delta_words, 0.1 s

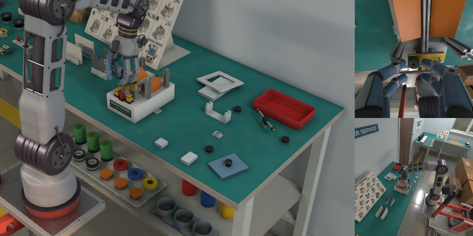R -165 981 1535, -18 97 -19, 71 0 -70, 31, tips 18 -23 146, 18 24 146, -18 23 146, -18 -23 146. Base. Camera 1100, 1 59 80, 100 -2 0

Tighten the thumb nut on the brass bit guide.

R right 0 ccw 2 close 1t500500500i500500500m500499500r500500500 B500500500
